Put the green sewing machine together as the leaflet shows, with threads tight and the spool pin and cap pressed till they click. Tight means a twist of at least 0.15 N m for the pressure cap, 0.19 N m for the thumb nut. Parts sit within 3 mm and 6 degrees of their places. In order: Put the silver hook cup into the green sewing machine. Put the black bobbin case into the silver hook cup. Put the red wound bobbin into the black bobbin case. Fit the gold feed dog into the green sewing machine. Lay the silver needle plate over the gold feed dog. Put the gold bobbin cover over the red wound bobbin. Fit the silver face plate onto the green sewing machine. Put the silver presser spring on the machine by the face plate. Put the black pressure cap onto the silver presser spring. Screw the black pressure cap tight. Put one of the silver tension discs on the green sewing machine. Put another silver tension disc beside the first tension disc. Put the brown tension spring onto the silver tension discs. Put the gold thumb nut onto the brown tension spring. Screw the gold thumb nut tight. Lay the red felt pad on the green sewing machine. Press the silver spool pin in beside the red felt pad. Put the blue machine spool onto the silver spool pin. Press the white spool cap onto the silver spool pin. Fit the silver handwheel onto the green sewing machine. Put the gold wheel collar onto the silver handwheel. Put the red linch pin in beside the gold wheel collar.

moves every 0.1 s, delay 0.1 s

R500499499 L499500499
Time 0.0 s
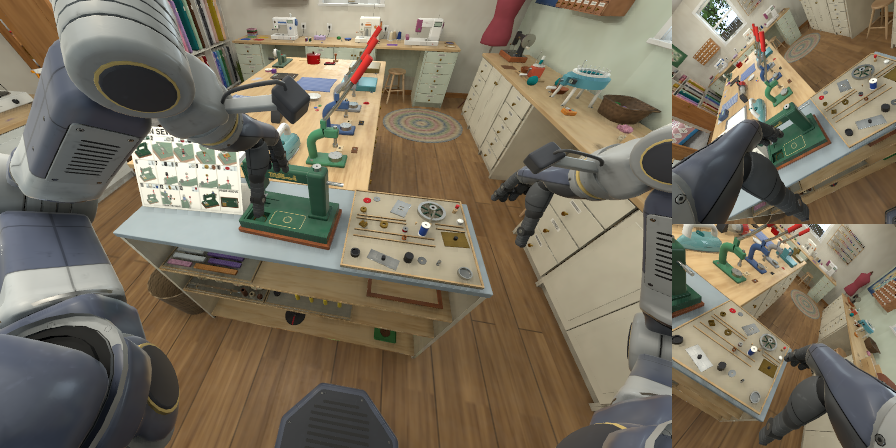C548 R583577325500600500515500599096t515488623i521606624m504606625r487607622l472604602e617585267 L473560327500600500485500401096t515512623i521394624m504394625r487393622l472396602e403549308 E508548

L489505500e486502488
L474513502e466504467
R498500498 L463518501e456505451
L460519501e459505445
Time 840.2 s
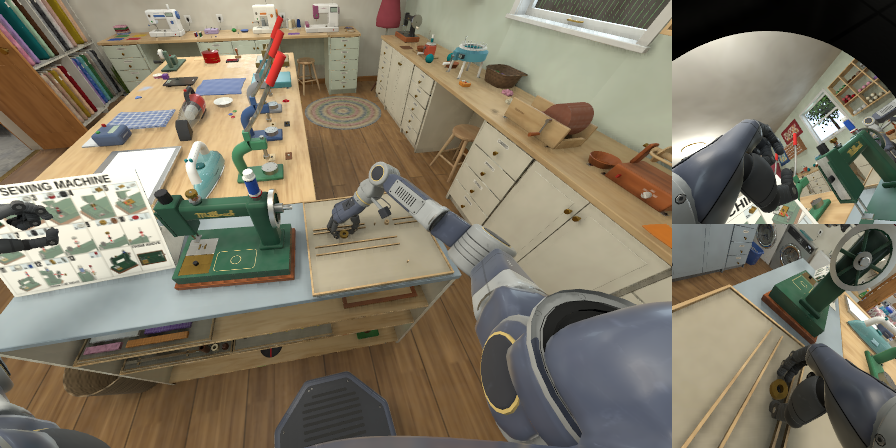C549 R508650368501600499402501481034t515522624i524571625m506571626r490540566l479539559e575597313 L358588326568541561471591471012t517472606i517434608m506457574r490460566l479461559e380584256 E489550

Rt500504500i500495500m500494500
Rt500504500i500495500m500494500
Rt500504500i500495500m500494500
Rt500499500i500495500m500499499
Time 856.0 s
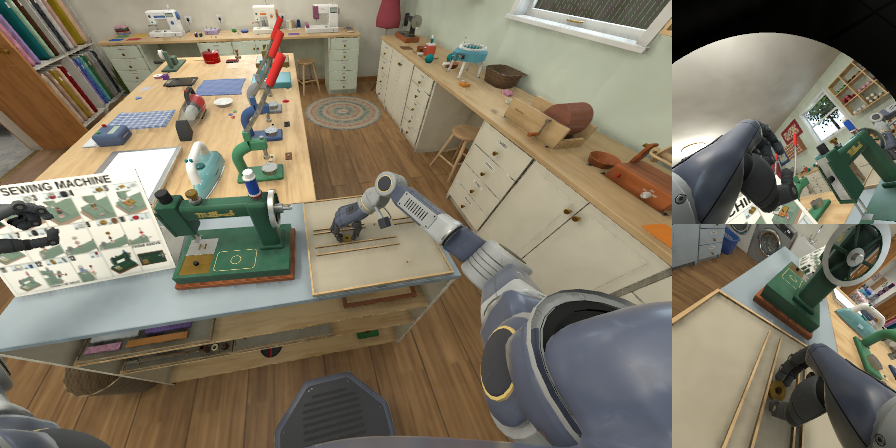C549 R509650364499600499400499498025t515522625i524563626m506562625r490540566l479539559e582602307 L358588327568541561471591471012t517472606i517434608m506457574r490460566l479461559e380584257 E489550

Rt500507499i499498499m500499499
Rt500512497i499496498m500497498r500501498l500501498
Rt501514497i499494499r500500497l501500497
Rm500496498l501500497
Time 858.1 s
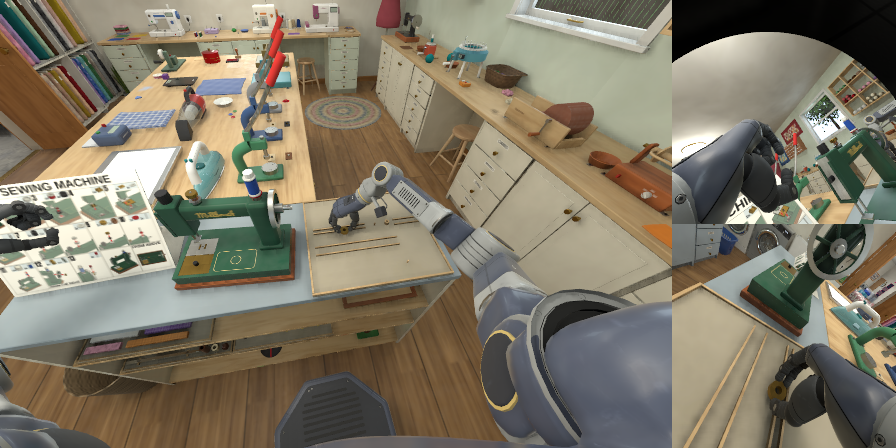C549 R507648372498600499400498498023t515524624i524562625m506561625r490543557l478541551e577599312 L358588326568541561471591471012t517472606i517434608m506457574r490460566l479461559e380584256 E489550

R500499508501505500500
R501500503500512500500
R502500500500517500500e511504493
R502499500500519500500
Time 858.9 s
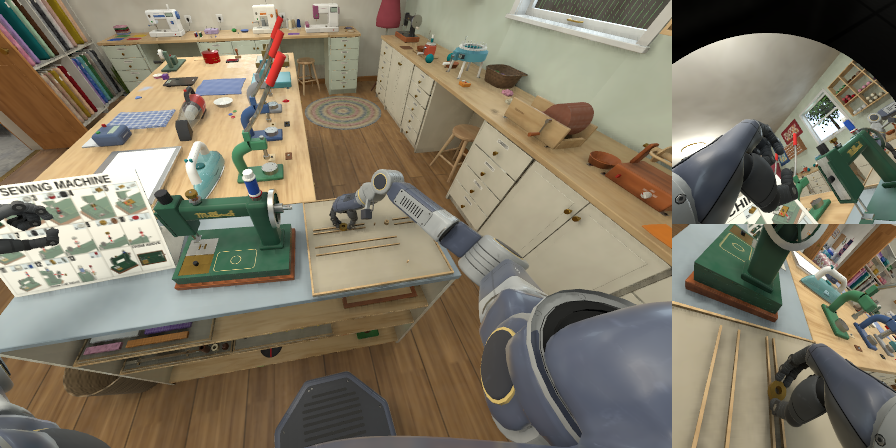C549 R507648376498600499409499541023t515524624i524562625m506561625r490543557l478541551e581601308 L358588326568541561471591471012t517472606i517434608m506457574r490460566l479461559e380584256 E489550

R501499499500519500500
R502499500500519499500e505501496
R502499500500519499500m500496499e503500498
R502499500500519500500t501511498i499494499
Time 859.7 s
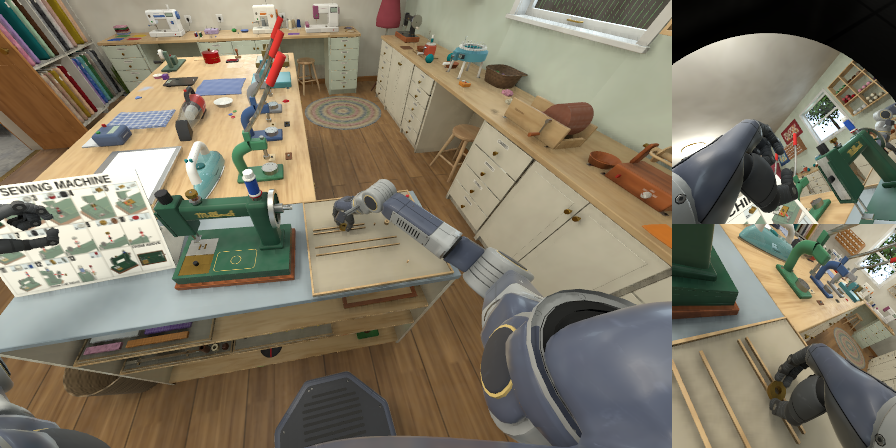C549 R508648376499600500442499582023t515524625i524562626m507561625r490543557l478541551e583605304 L358588326568541561471591471012t517472606i517434608m506457574r490460566l479461559e380584256 E489550

R502499499500519500500
R501500499500519500500e492503503
R501500499500518499500
R502500499499518499500
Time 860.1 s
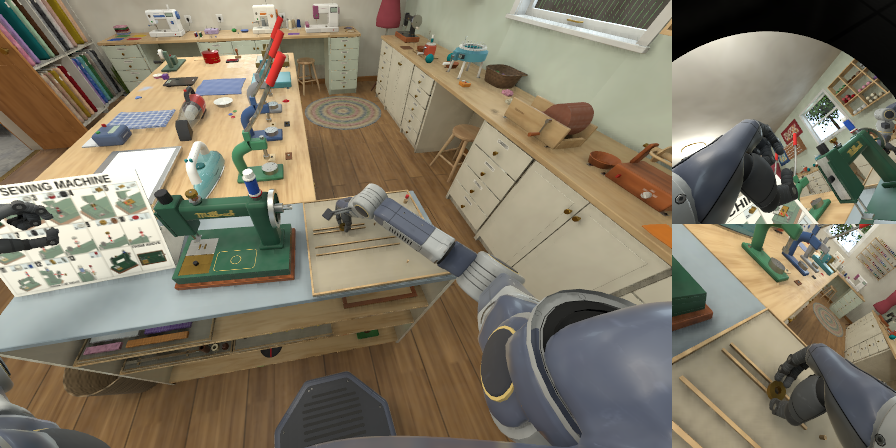C549 R508648376499600500468499595023t515524625i525562626m506561625r490543557l478541552e580607303 L358588326568541561471591471012t517472606i517434608m506457574r490460566l479461559e380584256 E489550

R502501499499515500500
R501502499500507500500
R501503499
R501504499
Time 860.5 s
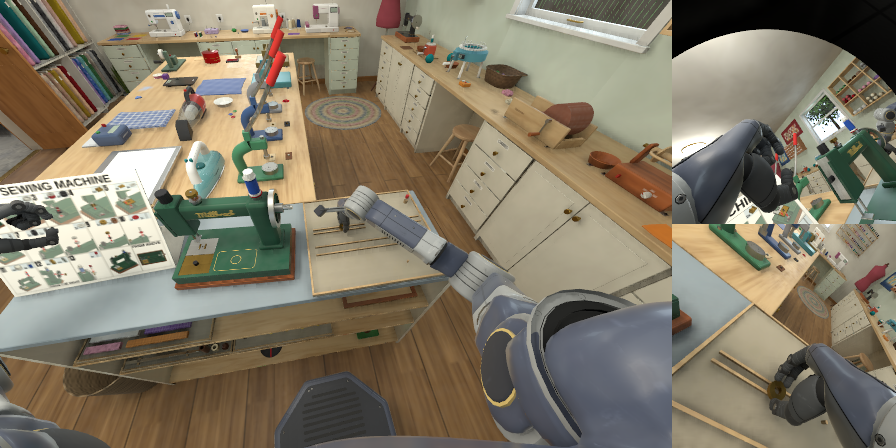C549 R508648376499600500484500599023t515524625i525562626m506560625r490543557l478541552e577609304 L358588326568541561471591471012t517472606i517434608m506457574r490460566l479461559e380584256 E489550

R501505499t501511497i498494498l500500499
R501505499t501512497
R501504499r499500499
hold
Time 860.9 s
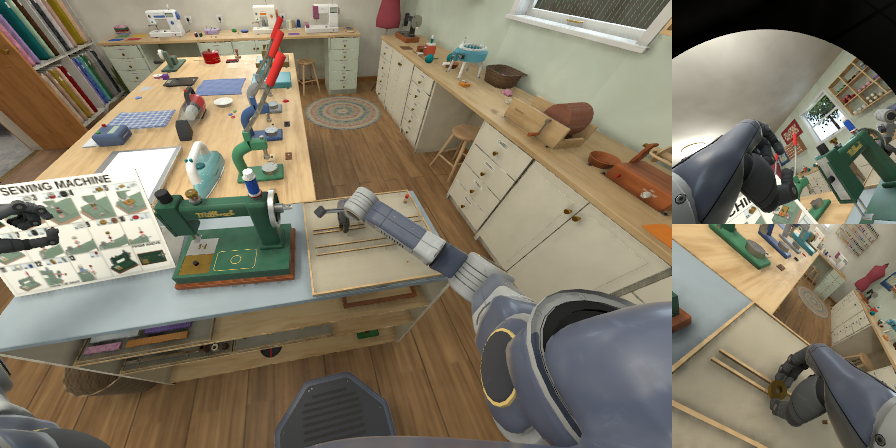C549 R508649376499600500484500599022t515524624i524562625m506560624r490543556l478541551e577609304 L358588327568541561471591471012t517472606i517434608m506457574r490460566l479461559e380584257 E489550

Ri499493498
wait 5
Rt501506499i499497499m500499500
R500502499t501500500i500499500m500499500
Rt500498500i500502500m500502500
Rt500497500i500503500m500503500
Rt500497500i500504500m500505500
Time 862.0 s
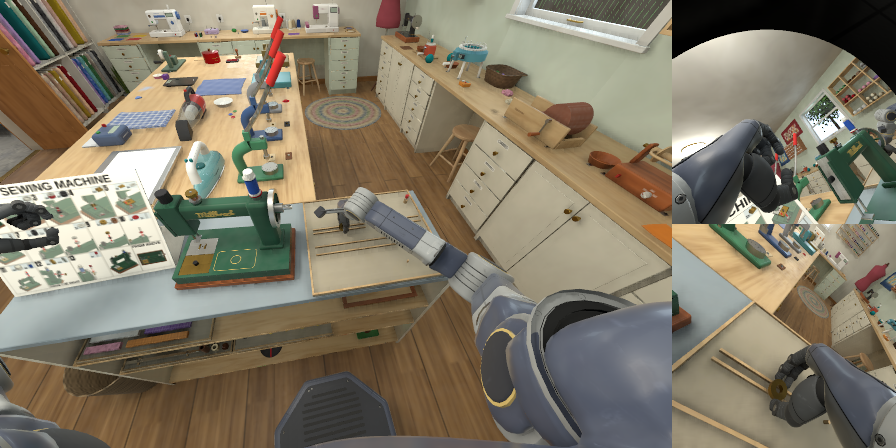C549 R508650376500600500484500599025t515522624i524564626m506560624r489542556l478541551e576609304 L358588326568541561471591471012t517472606i517434608m506457574r490460566l479461559e380584256 E489550

Rt500495500i500508500m500510500r500499502l500500501
Rt500498500i500508500m500509501r500499504l501499504
R500499498t500501500i500505500l501499503
R499499498t500503500r500499506l501498505
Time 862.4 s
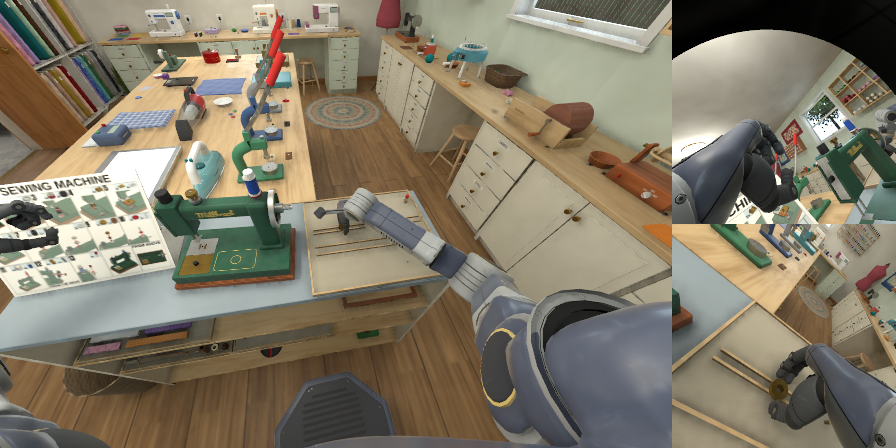C549 R508650376500600500484500599038t515518624i524572626m506570625r490541559l478540554e576609303 L358588326568541561471591471012t517472606i517434608m506457574r490460566l479461559e380584256 E489550

Rm501501500l501499504
Rr500499505l500499504
Rr500500502l500500502
Rr500500502
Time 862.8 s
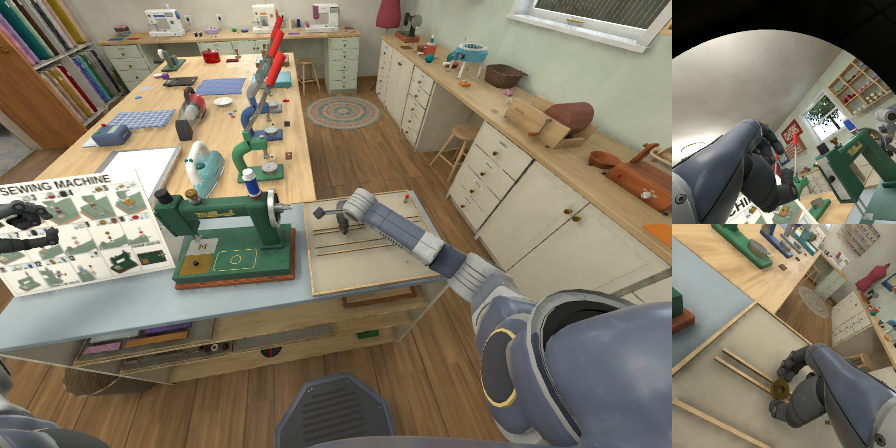C549 R508650375500600500484500599036t515521624i524572626m507572625r490540565l479539558e576609303 L358588326568541561471591471012t517472606i517434608m506457574r490460566l479461559e380584256 E489550

hold
Rl501500501
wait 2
Rt500505500i500494500m500495500
hold
Rt500505500i500494500m500495500
Rt500505500i500494500m500495500
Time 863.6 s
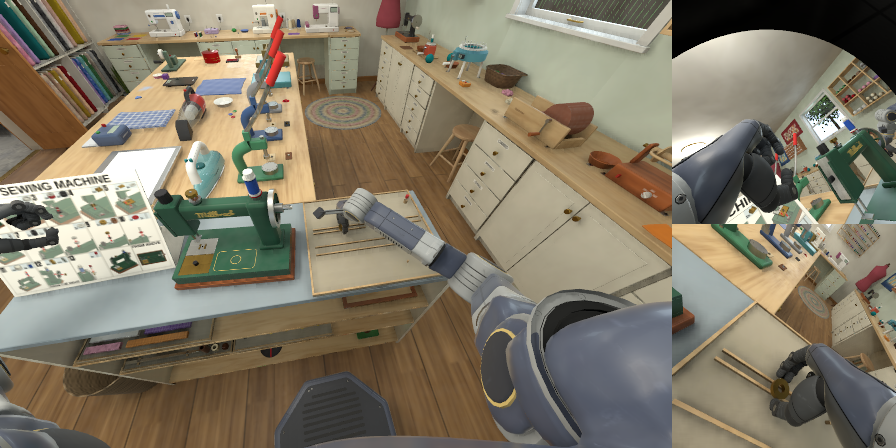C549 R508650375500600500484500599029t515524624i524568626m507568625r490540566l479539560e576609303 L358588326568541561471591471012t517472606i517434608m506457574r490460566l479461559e380584256 E489550

Rt500499500i500496500m500495500
Rt500499500i500499500m500498500
Rt501506499i499497499m500499499r500500499l500500499
Rt501514497i499496498m499498498r500500497l500500498
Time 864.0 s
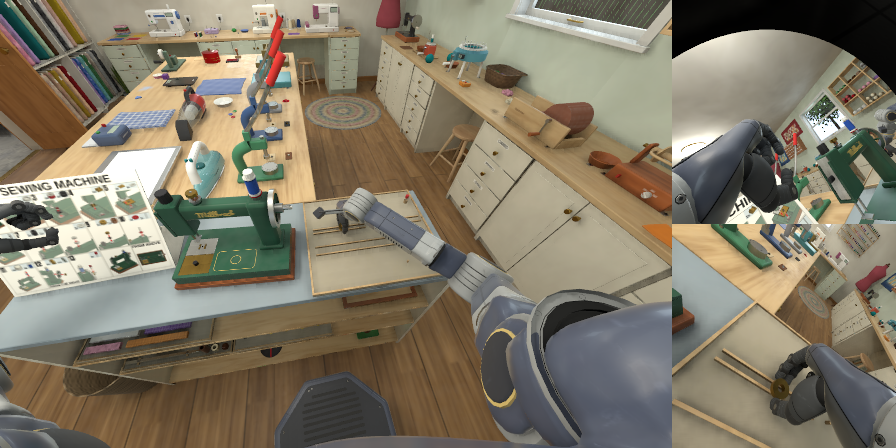C549 R508650375500600500484500599026t515524625i524565626m507564626r490540566l479539560e576609304 L358588326568541561471591471012t517472606i517434608m506457574r490460566l479461559e380584256 E489550

Rt501517496i499493498m499496498l500500497
Rt501514496r500500497
Ri499491498m500494498r500500497l501500497
hold
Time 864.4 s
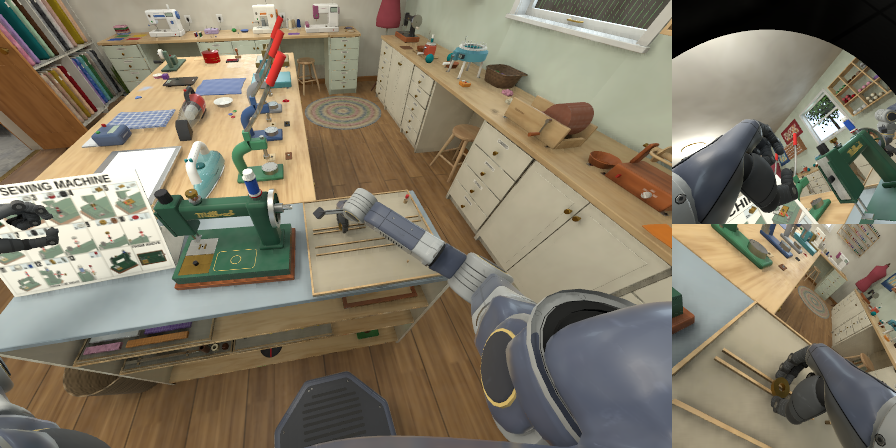C549 R508650375500600500484500599023t515528624i524566626m506565625r490540563l479539557e576609303 L358588326568541561471591471012t517472606i517434608m506457574r490460566l479461559e380584256 E489550

Rr500500497l501501498
Rr500501497l500500498
hold
R501498499r500501497l500500498
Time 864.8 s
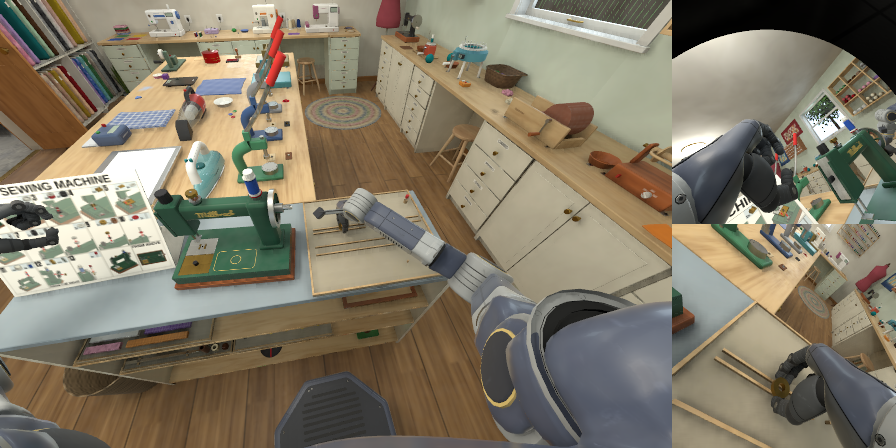C549 R508650375500600500484500599023t515527624i524565626m506565625r490541560l479540554e576609303 L358588326568541561471591471012t517472606i517434608m506457574r490460566l479461559e380584256 E489550

R501497499
R501494499
R501492499r500501498l500501499
R501490499
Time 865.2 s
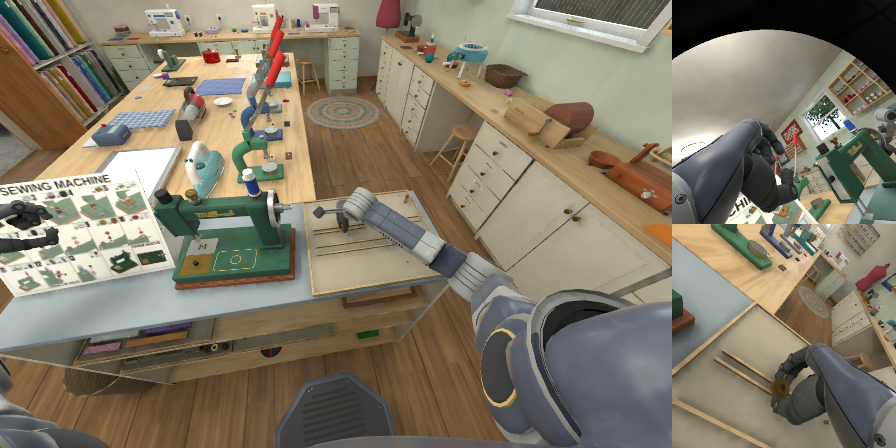C549 R508648375500600500484500599023t515527624i524565626m506564625r490541557l479540552e576609304 L358588326568541561471591471012t517472606i517434608m506457574r490460566l479461559e380584256 E489550

R501490499
R501492499
R501495499t502513497r500501499l500501499
hold
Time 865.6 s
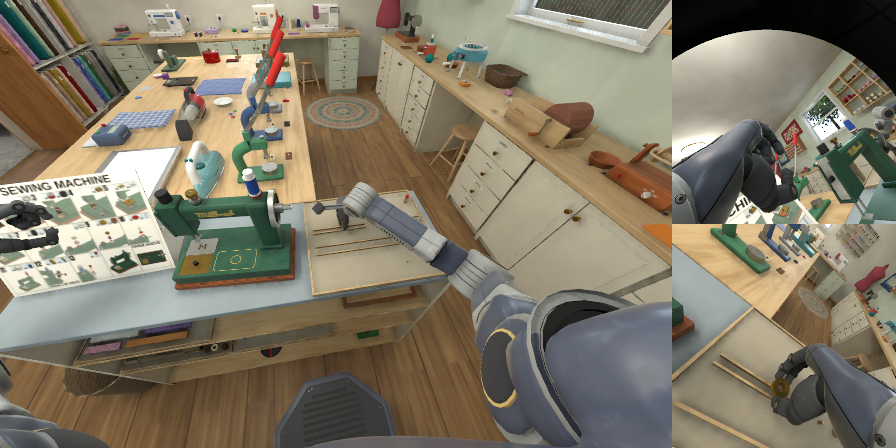C549 R508645375500600500484500599023t515527624i524565626m506564625r490542556l478541551e576608305 L358588326568541561471591471012t517472606i517434608m506457574r490460566l479461559e380584256 E489550

hold
hold
hold
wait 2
R501497499499501501500
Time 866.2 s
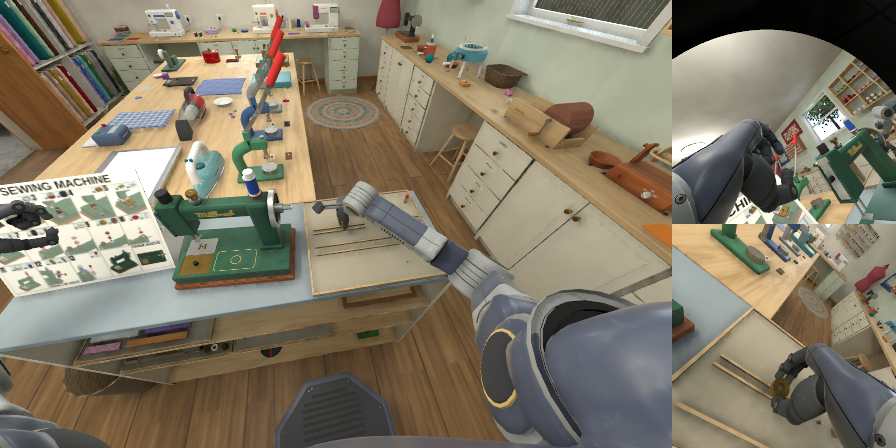C549 R508645375500600500484500599023t515527624i524565626m506564625r490543555l478541550e576608305 L358588326568541561471591471012t517472606i517434608m506457574r490460566l479461559e380584256 E489550

R501493499498502503500
R501488499497503505500
R501483499496504507500e502493505
R501479498494505508500
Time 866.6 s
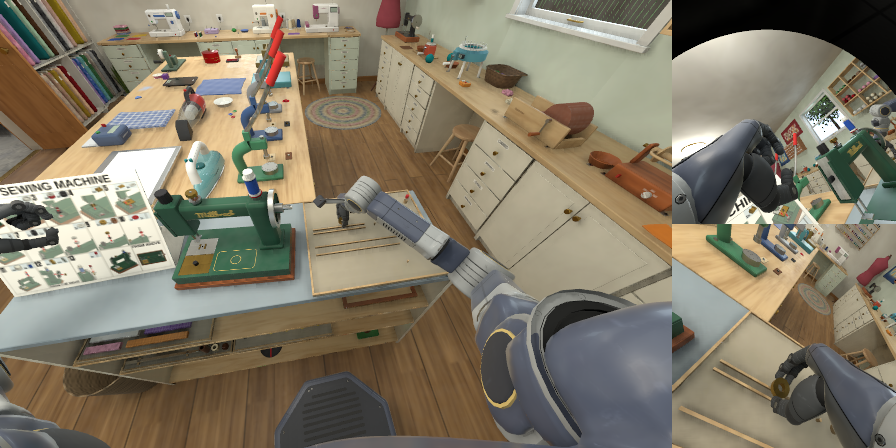C549 R507641375494600496487503599023t515527624i524565626m506564625r490543555l478541550e576607305 L358588326568541561471591471012t517472606i517434608m506457574r490460566l479461559e380584256 E489550

R501477497493506510500
R499478496492506511500
R499482496492507512500
R498487495492507512500
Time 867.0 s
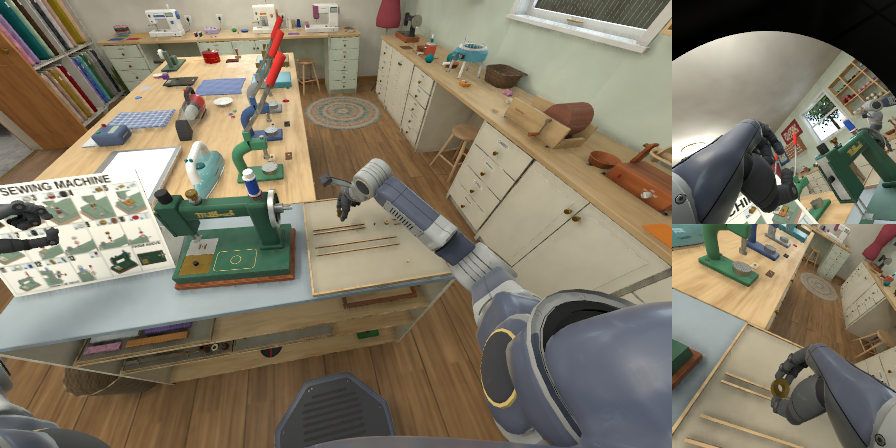C549 R506632374478597487495513599023t515527624i524565626m506564625r490543555l478541550e577605307 L358588326568541561471591471012t517472606i517434608m506457574r490460566l479461559e380584256 E489550

R498490494492507511500
R497491494492507511500
R497492493492506512500
R497492493492506512500
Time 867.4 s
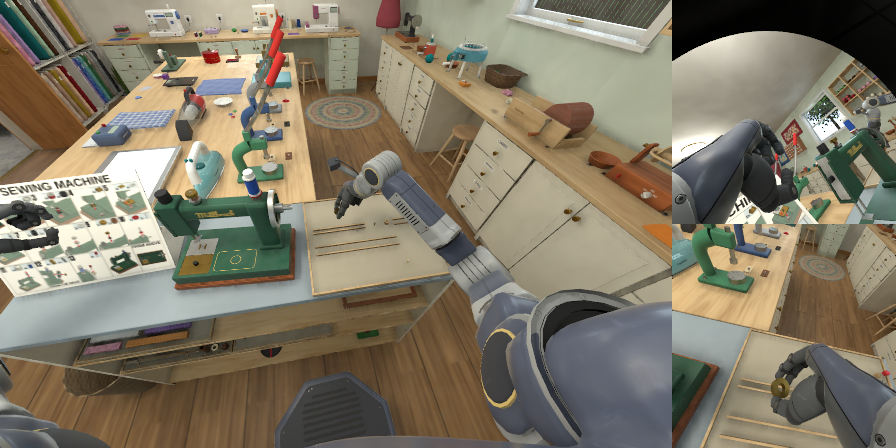C549 R504627371460589479503524597023t515527624i524565626m506564625r490543555l478541550e576606306 L358588326568541561471591471012t517472606i517434608m506457574r490460566l479461559e380584256 E489550

R496492494492507512500
R495493493491507511500e499503498
R495493493491507511500e499503497
R496492494492507512500e498505496
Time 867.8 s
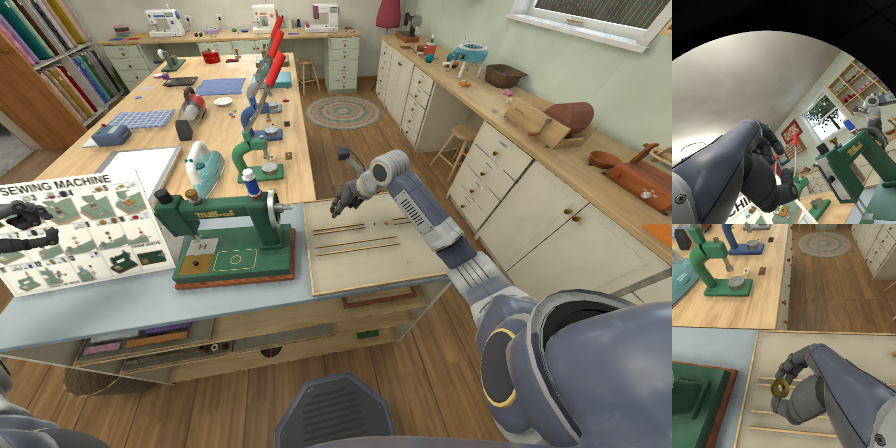C549 R501624368443577473507538592023t515527624i524565626m506564625r490543555l478541550e576609304 L358588326568541561471591471012t517472606i517434608m506457574r490460566l479461559e380584256 E489550

R495492494492507512500
R496492494492507511500
R496492493492506511500
R496493493492506512500
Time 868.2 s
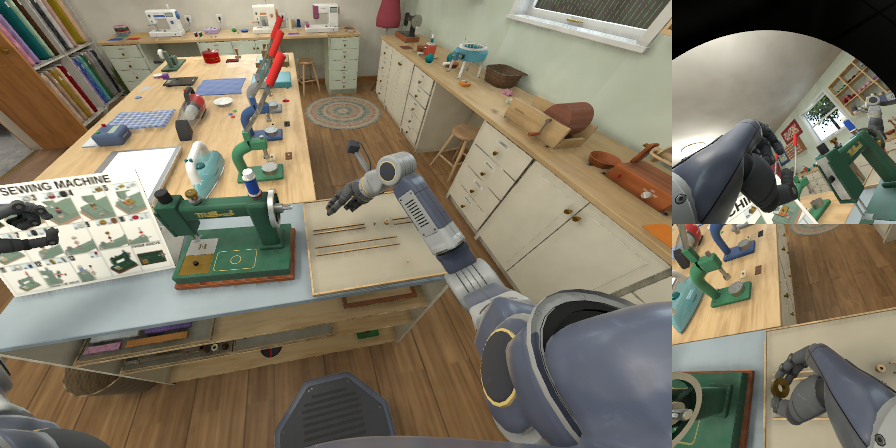C549 R497619366426560471509552585023t515527624i524565626m506564625r490543555l478541550e574613301 L358588326568541561471591471012t517472606i517434608m506457574r490460566l479461559e380584256 E489550

R495493494492507512500
R495493493492507512500
R495493493492507511500
R495493492492507511500
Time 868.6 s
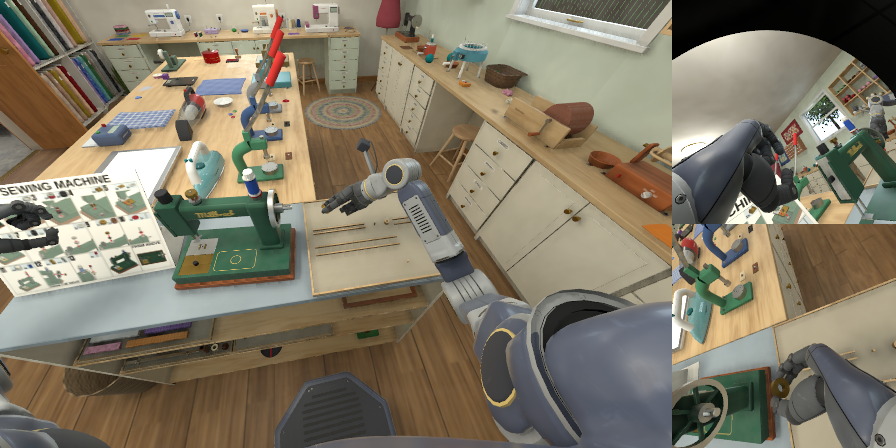C549 R494616363415545473508562578023t515527624i524565626m506564625r490543555l478541550e573616298 L358588326568541561471591471012t517472606i517434608m506457574r490460566l479461559e380584256 E489550

R495492491492507512500
R495492492492507512500
R496493493493507511500i498491497m500496499
R495493492492506511500
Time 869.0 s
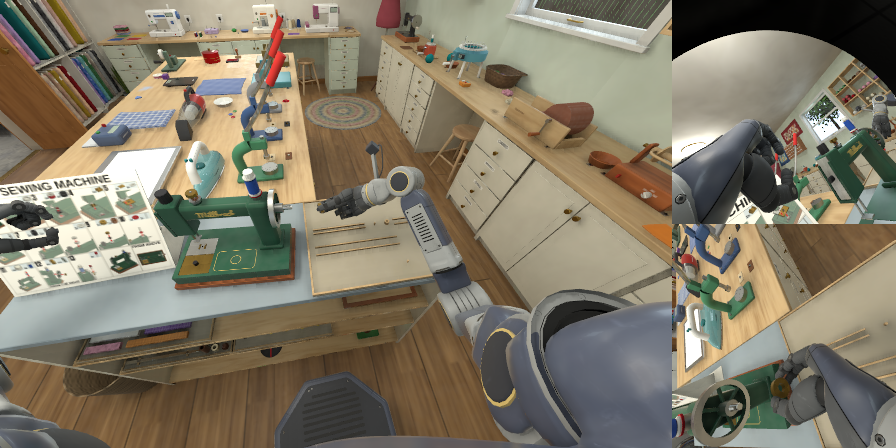C549 R491612361406526479504572569023t515527624i524565626m506564625r490543555l478541550e570620293 L358588326568541561471591471012t517472606i517434608m506457574r490460566l479461559e380584256 E489550

R495493492492506512500
R494493492492507512500
R493494492492507511500e496507488
R487495494495505509500
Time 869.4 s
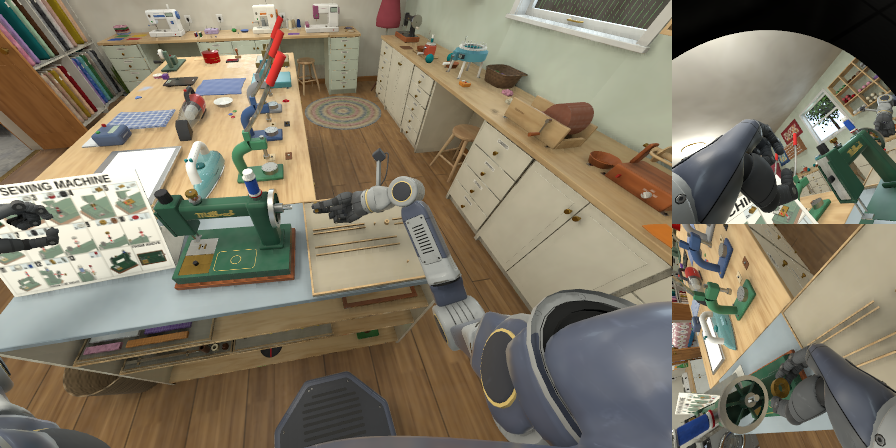C549 R488609358401507487498580560023t515527624i524565625m506564625r490543555l478541550e567624287 L358588326568541561471591471012t517472606i517434608m506457574r490460566l479461559e380584256 E489550

R480497496497503505500
R477498496498501502500
R480499497
R487499497
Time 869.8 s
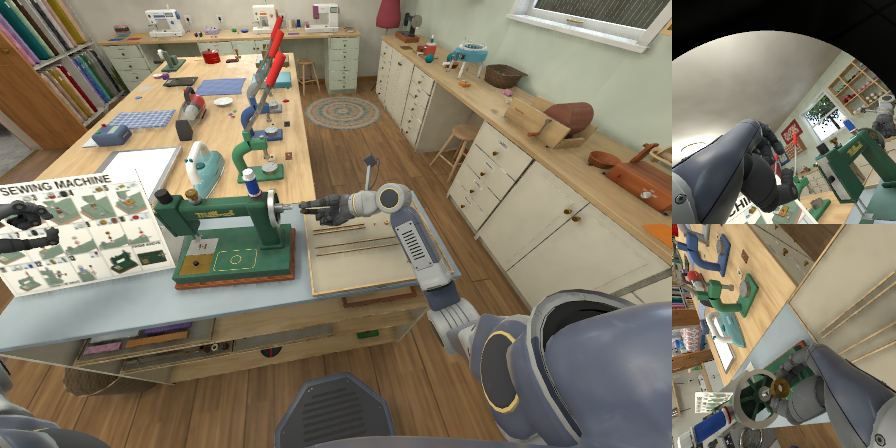C549 R478607356400500490494582556023t515527624i524565625m506564625r490543555l478541550e564625287 L358588326568541561471591471012t517472606i517434608m506457574r490460566l479461559e380584256 E489550

R494499498
hold
R501499499
hold
hold
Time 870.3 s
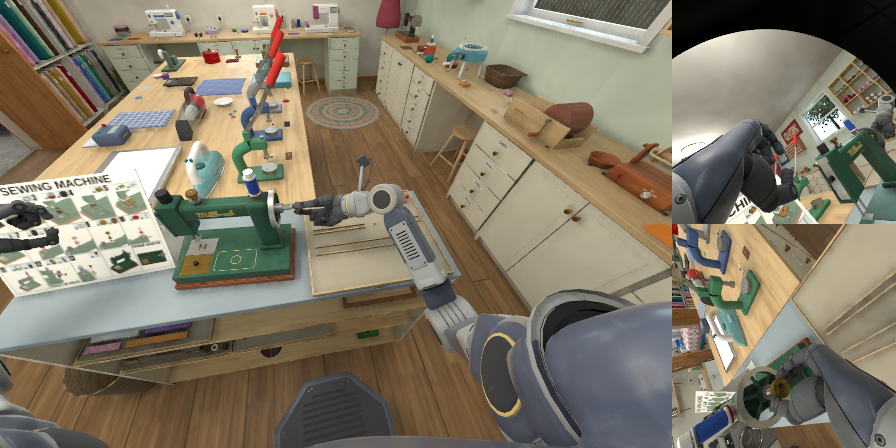C549 R476607356400500490494582556023t515527624i524565625m506564625r490543555l478541550e564625287 L358588326568541561471591471012t517472606i517434608m506457574r490460566l479461559e380584256 E489550

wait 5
R500499499
R498499499
R497500499
R498500499
hold
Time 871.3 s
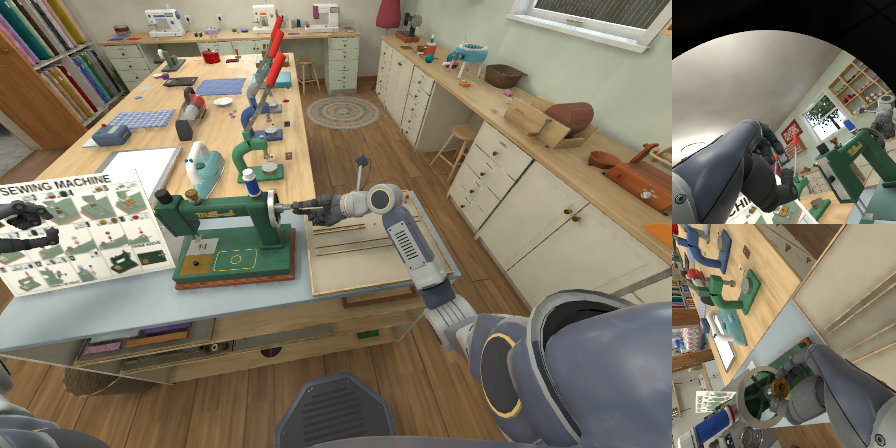C549 R475607356400500490494582556023t515527624i524565625m506564625r490543555l478541550e563625287 L358588326568541561471591471012t517472606i517434608m506457574r490460566l479461559e380584256 E489550

R501499499
hold
R501499499
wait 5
R500499499
R499499499
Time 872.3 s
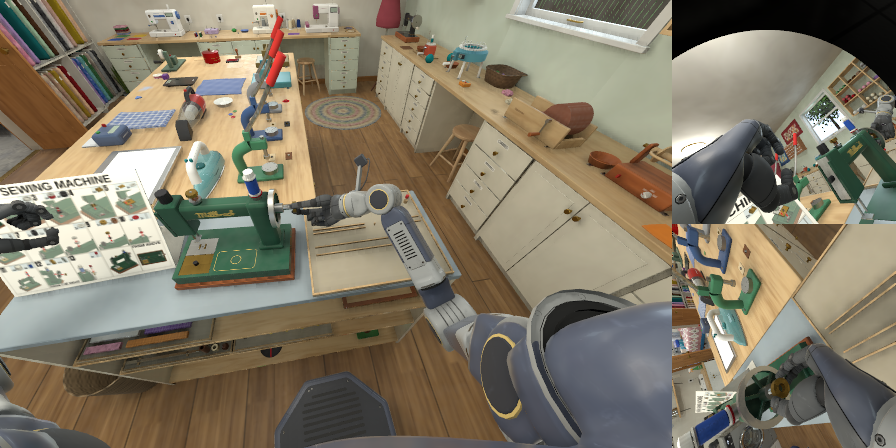C549 R475607356400500490494582556023t515527624i524565625m506564625r490543555l478541550e563625288 L358588326568541561471591471012t517472606i517434608m506457574r490460566l479461559e380584256 E489550

R498499499
hold
R500500499
hold
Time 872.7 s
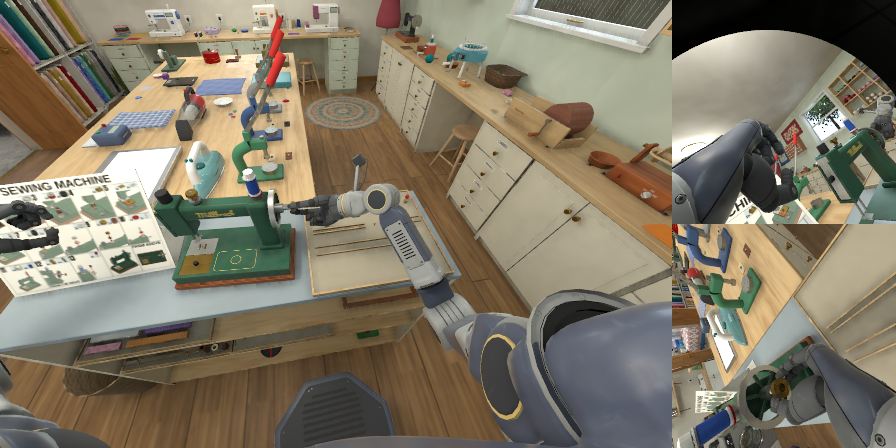C549 R473607356400500490494582556023t515527624i524565625m506564625r490543555l478541550e563625288 L358588326568541561471591471012t517472606i517434608m506457574r490460566l479461559e380584256 E489550

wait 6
Rt500513497m500495498
hold
hold
R500499499
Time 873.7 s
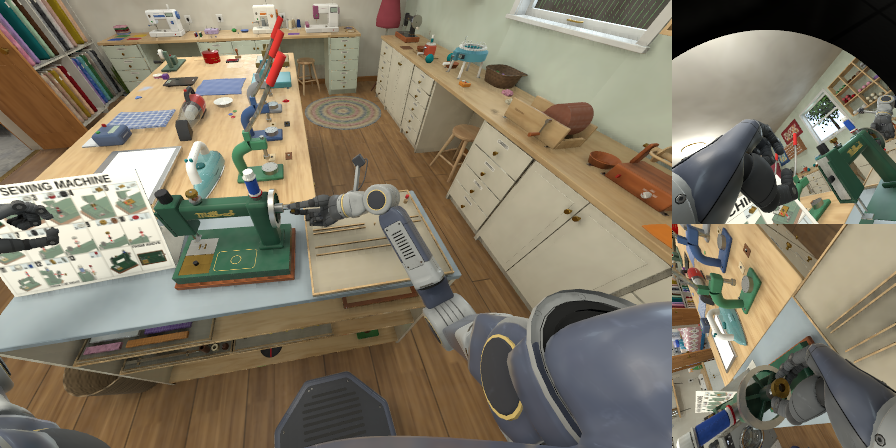C549 R473607356400500490494582556023t513527624i524564625m506564625r490543555l478541550e563625288 L358588326568541561471591471012t517472606i517434608m506457574r490460566l479461559e380584256 E489550

R497499498
R495499498t503513497i499492498
R494500498
R494499498
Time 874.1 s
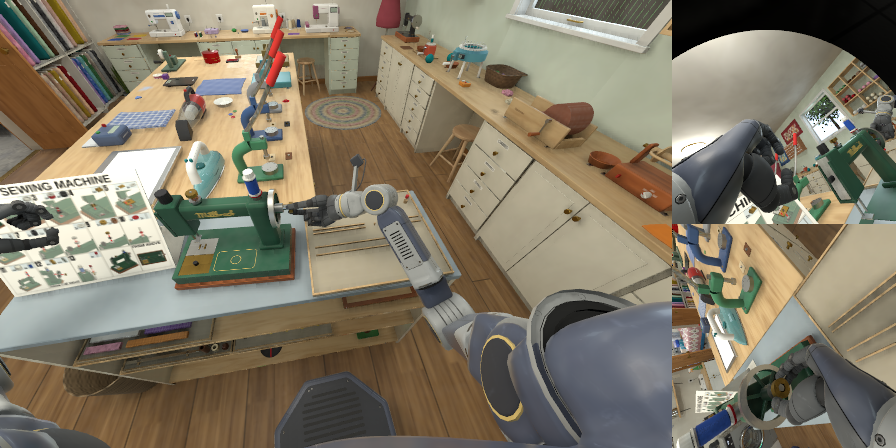C549 R472607356400500490494582556023t513527624i524564625m506564625r490543555l478541550e562625288 L358588326568541561471591471012t517472606i517434608m506457574r490460566l479461559e380584256 E489550

R494499498
R496499498
R497499498
R498499498
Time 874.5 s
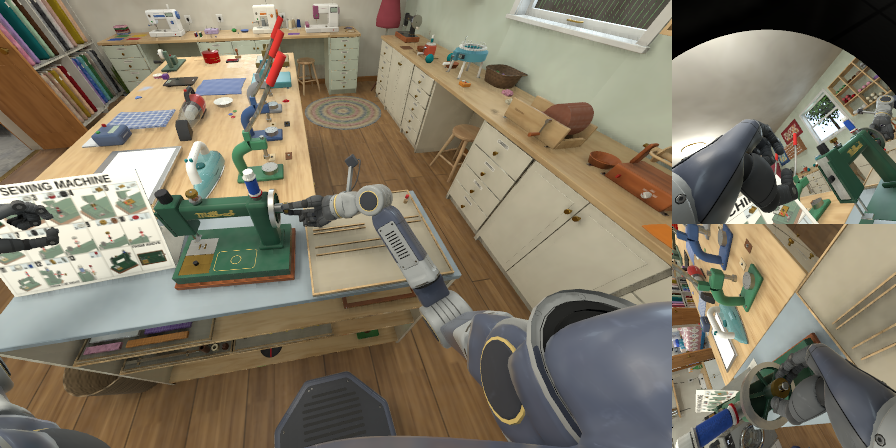C549 R469607355400500490494582556023t514527624i524565625m506564625r490543555l478541550e561625289 L358588326568541561471591471012t517472606i517434608m506457574r490460566l479461559e380584256 E489550

R498499498
hold
hold
hold
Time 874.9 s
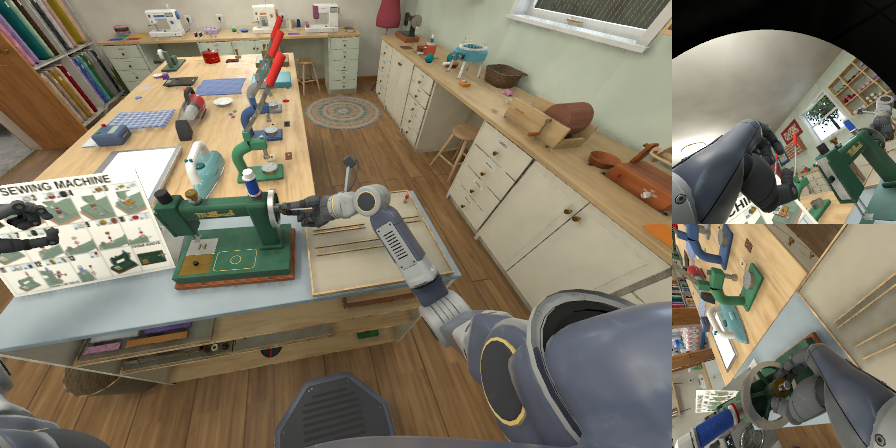C549 R468607355400500491495582556023t515527624i524565626m506565625r490543555l478541550e561625289 L358588326568541561471591471012t517472606i517434608m506457574r490460566l479461559e380584256 E489550

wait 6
Rt501507499i499496499m500498499
R501498499t500499500i500499500m500499500
Rt500498500i500502500m500501500
Rt500497500i500503500m500503500
Rt500496500i500504500m500504500
R501499499t500493500i500509500m500509500r500499502l500499501
Ri500507500m500508500r500498506l500499503
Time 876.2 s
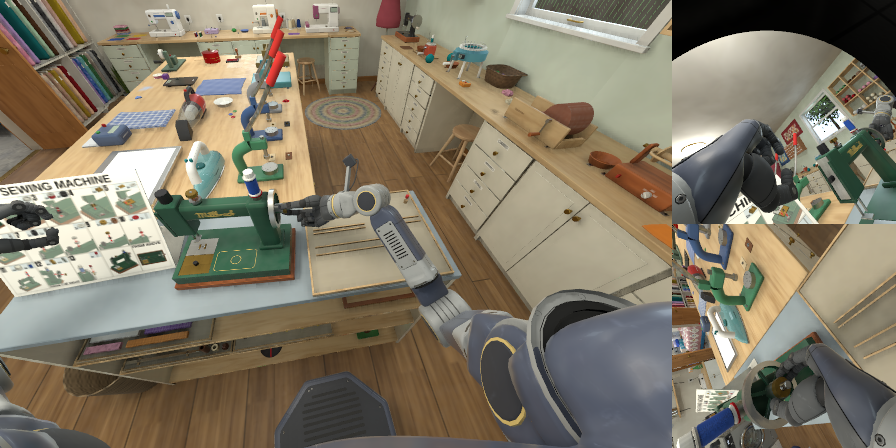C549 R468607355400500490494582556031t514523624i524569626m506568625r490543555l478541550e561624290 L358588326568541561471591471012t517472606i517434608m506457574r490460566l479461559e380584256 E489550

Rr500499504l501498506
Rt501499500m500502500r500497504l500500504
Rr500499505l500499502
Rl500500502
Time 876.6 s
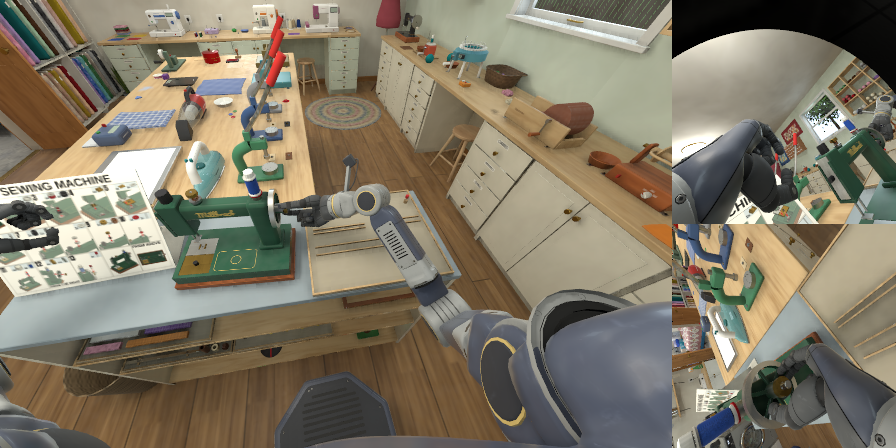C549 R468607355400500490494582556042t515518624i524575626m506575625r490540561l478540556e561624290 L358588326568541561471591471012t517472606i517434608m506457574r490460566l479461559e380584256 E489550

hold
Rr500500502
Rl501500502
Rr500500501
hold
Rl500500501
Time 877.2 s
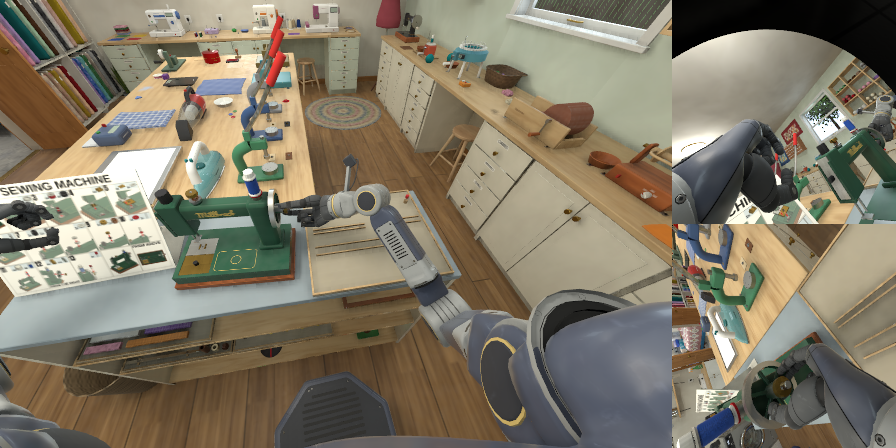C549 R468607355400500490494582556042t515518624i524575626m506575625r490540566l479539559e561624290 L358588326568541561471591471012t517472606i517434608m506457574r490460566l479461559e380584256 E489550

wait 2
R505500500
R511500500
R519500501
R526500501
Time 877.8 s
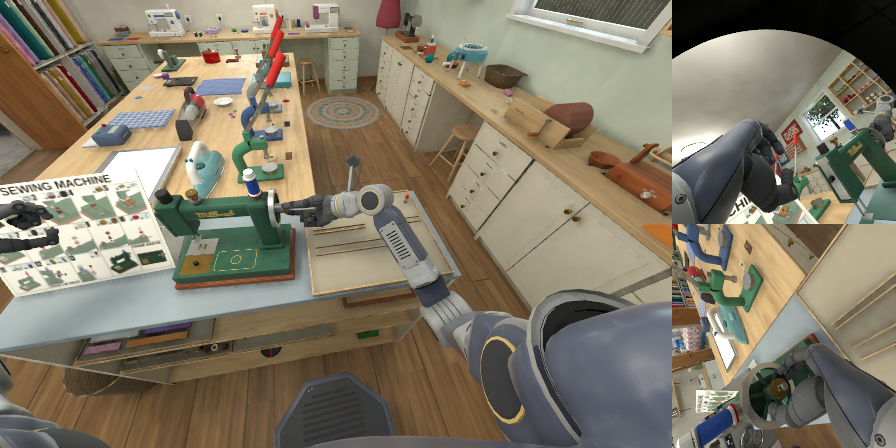C549 R472607356400500490495582556042t515518624i524575626m506575625r490540566l479539559e562625288 L358588326568541561471591471012t517472606i517434608m506457574r490460566l479461559e380584256 E489550

R532500503501499500500e511500494
R535500506503498498500e513498498
R533501511506495494500e513493508
R530502515508492490500e514487517
